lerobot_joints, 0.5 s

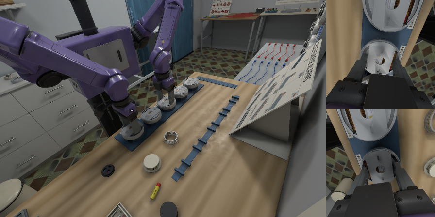R joints 142 23 35 129 -45 -51 -8, 369 -123 61, 0 0 -100, 100 0 0, 63. L joints 137 25 40 129 -49 -57 1, 364 109 61, 0 0 -100, -100 -2 0, 63. Torso joints 732. Base. Camera 800 -319 485, -58 53 -62, 74 66 -13
{"right_j1.pos": 142.3, "right_j2.pos": 22.5, "right_j3.pos": 34.6, "right_j4.pos": 129.1, "right_j5.pos": -45.4, "right_j6.pos": -51.2, "right_j7.pos": -7.8, "right_grip.pos": 67, "left_j1.pos": 137.2, "left_j2.pos": 25.1, "left_j3.pos": 40.4, "left_j4.pos": 128.7, "left_j5.pos": -49.4, "left_j6.pos": -56.8, "left_j7.pos": 0.8, "left_grip.pos": 67, "t1.pos": 732.3, "forward.pos": 0.0, "left.pos": 0.0, "turn_left.pos": 0.0}

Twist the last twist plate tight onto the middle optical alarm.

{"right_j1.pos": 146.4, "right_j2.pos": 26.1, "right_j3.pos": 37.1, "right_j4.pos": 129.6, "right_j5.pos": -39.5, "right_j6.pos": -57.9, "right_j7.pos": -8.4, "right_grip.pos": 80, "left_j1.pos": 142.8, "left_j2.pos": 30.4, "left_j3.pos": 40.3, "left_j4.pos": 130.4, "left_j5.pos": -43.7, "left_j6.pos": -62.3, "left_j7.pos": -2.3, "left_grip.pos": 79, "t1.pos": 732.8, "forward.pos": 0.1, "left.pos": 0.0, "turn_left.pos": 0.0}
